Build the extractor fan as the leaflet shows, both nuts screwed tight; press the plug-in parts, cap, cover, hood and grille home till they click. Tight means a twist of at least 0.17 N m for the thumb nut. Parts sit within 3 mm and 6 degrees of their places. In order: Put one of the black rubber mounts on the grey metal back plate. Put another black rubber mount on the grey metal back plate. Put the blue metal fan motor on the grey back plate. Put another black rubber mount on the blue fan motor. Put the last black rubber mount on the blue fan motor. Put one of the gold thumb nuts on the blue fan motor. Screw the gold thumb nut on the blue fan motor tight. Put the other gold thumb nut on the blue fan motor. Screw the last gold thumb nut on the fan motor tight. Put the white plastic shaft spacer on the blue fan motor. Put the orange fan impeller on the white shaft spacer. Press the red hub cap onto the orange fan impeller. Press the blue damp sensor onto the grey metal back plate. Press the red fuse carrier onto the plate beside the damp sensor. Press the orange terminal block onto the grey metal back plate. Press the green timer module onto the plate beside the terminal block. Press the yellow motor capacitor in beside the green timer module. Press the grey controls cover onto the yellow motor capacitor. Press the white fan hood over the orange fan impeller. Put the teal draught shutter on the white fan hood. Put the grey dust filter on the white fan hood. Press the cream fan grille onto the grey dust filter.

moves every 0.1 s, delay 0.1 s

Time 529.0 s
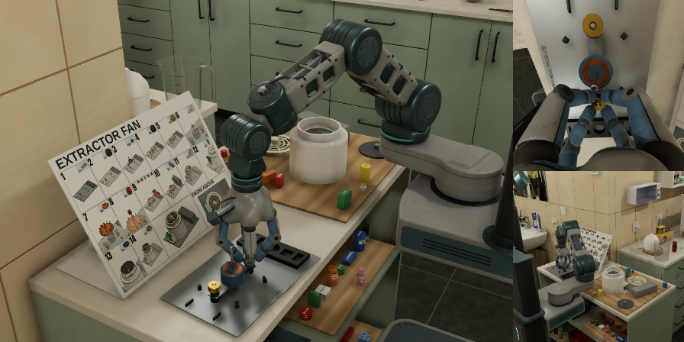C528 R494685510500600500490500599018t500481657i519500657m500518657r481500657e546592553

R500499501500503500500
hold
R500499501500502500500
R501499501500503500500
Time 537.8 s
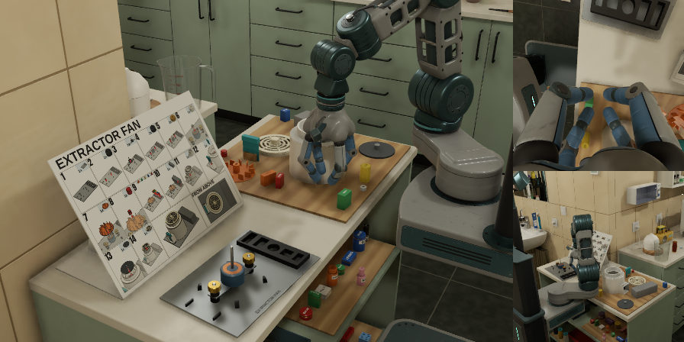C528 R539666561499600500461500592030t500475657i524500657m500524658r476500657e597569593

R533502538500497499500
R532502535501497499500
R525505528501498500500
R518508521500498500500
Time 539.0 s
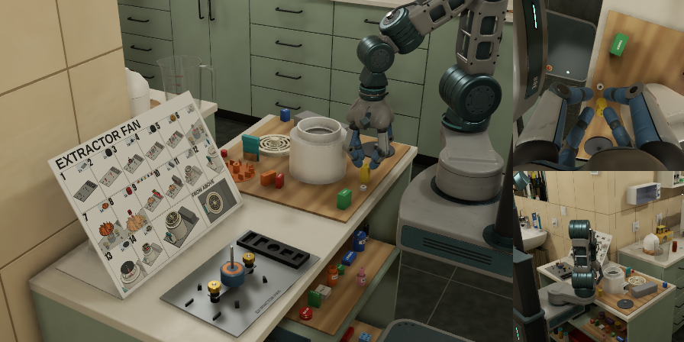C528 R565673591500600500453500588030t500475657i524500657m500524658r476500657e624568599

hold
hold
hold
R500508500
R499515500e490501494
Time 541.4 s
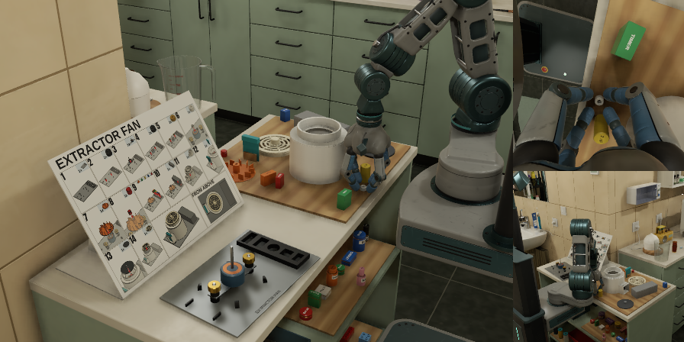C528 R564689591500600500453500588030t500475657i524500657m500524658r476500657e612570596

hold
R500501500
R500502500500499500500
hold
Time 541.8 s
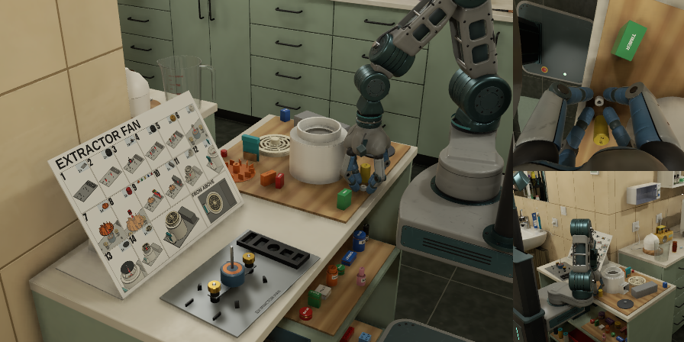C528 R564690591500600500453500588030t500475657i524500657m500524658r476500657e611570596

R500502500
R500502500
R500502500
R500500500i501500500
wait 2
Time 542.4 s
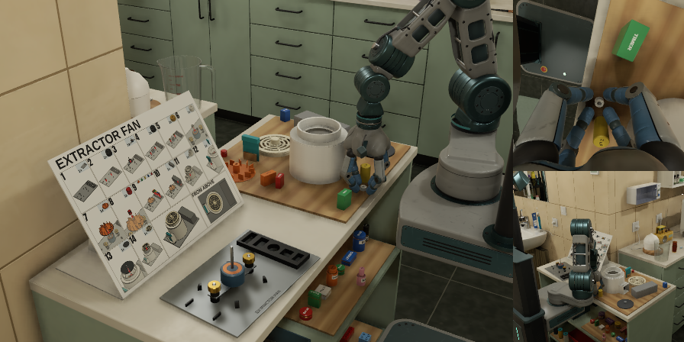C528 R564691591500600500452500588030t500475657i524500657m500524657r476500657e610570596

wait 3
Rt500505500i495500500m500495500r504500500
hold
Rt500505500i495500500m500495500
Rt500505500i495500500m500495500r504500500
Rt500505500i495500500m500495500r504500500
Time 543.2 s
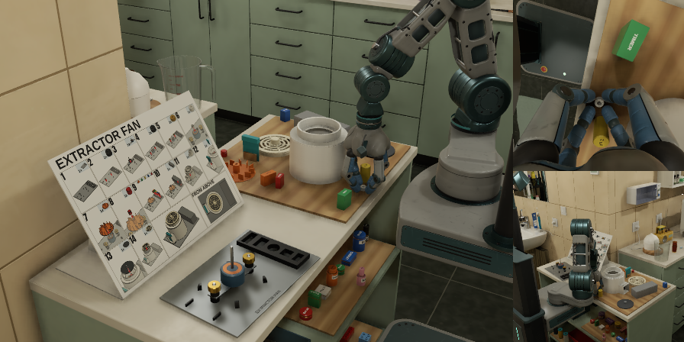C528 R564691591500600500452500588021t500480657i520500657m500520657r480500657e610570596

Rt500505500i495500500m500495500
Rt500505500i495500500m500495500r504500500
Rt500500499i499500500m500499500r504500501
Rt500499499m500500499r504500500
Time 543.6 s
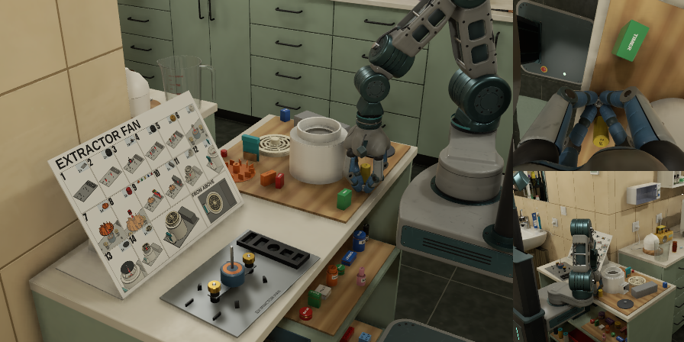C528 R564691591500600500452500588012t500485658i516500658m500516658r484500657e611570596

Rt500504498i495500497m500494497r503500498
Rt500509497i488500495m500488495r507500495
Rt500511496i485500493m500485493r512500493
Rt500509497i487500494m500487494r510500495
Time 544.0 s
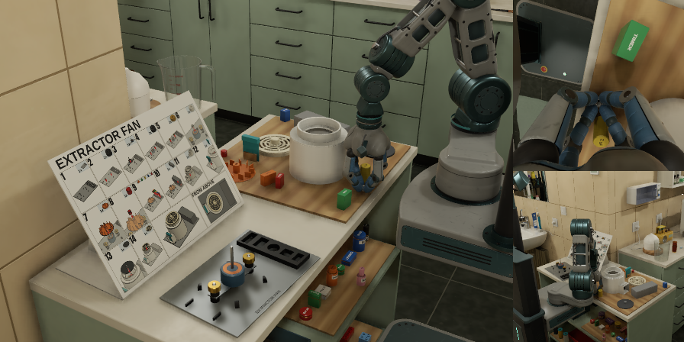C528 R564691591500600500452500588010t500486657i514500657m500515658r485500657e611570596

Rt500509495i487500493m500485492r511500494
Rt500506497i491500496m500489495r506500497
Rt500505497i493500496m500491495r504500498
Rm500491496
R500500500
hold
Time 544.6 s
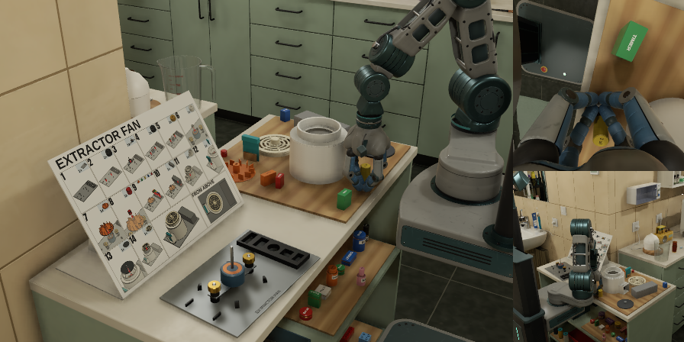C528 R564690591500600500452500588008t500487657i513500657m500514657r487500656e611570596

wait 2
R500500500i496500499
hold
Ri495500498m499494496r502501499
Rt500503499m500495497r503500499
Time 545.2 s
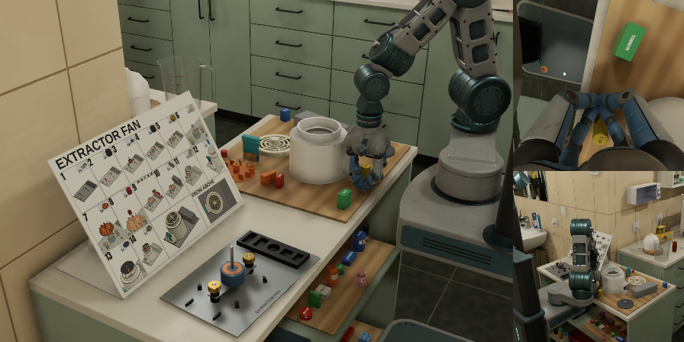C528 R564690591500600500452500588003t500489656i511500656m500511656r488500655e611570596

hold
Rt500501499i498500498m500497498r501500499
Rt500496500i503500500m500503500r496500500
Rt500492501i509500501m500508501r492500502
Rt500491502i509500502m500509502r492500503
Ri507500502r494500502
hold
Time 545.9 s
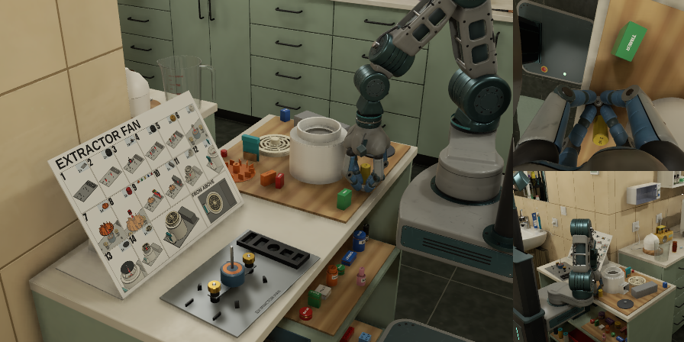C528 R564690591500600500452500588019t500481657i518500657m500519657r481500657e611570596

Rm500501500r499500500
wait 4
R500501500
hold
R500501500
R500501500
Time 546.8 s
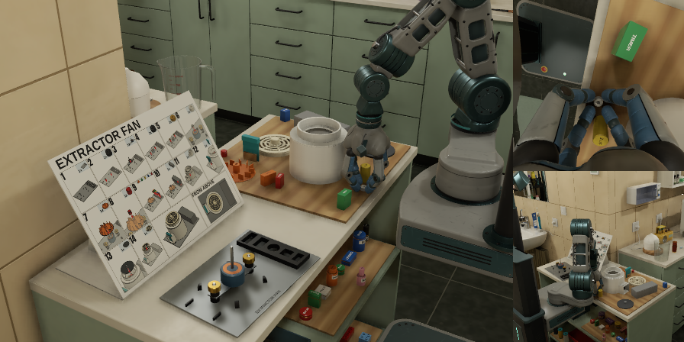C528 R564690591500600500452500588022t500479658i520500658m500520657r480500658e611570596

R500501500
hold
hold
Rt500506500i495500500m500495500r505500500
hold
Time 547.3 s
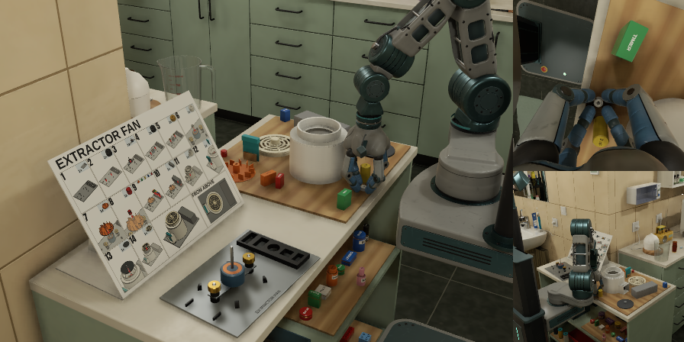C528 R564690591500600500452500588022t500479658i520500658m500520657r480500658e610570596

Rt500506500i494500500m500495500r505500500
Rt500506500i494500500m500495500r505500500
Rt500501499i499500499m500499499r501500499
R500501500t500504498i495500497m500494497r506500497
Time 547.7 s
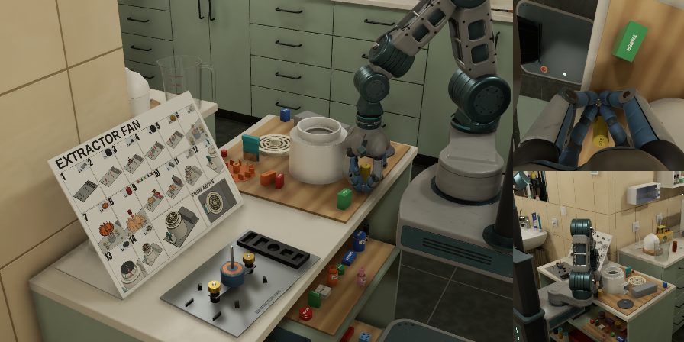C528 R564690591500600500452500588012t500486659i515500659m500516658r484500658e610570596

Rt500506496i490500494m500489494r510500494
Rm500490495
Rr509500496
hold
R500501500i492500496
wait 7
Rt500504498i495500497m500494497r505500497
Rt500501499i499500499m500499499r501500499
Rt500498500i502500500m500502500r498500500
Rt500496500i503500500m500503500r497500500
Rt500497500i503500500m500503500r497500500
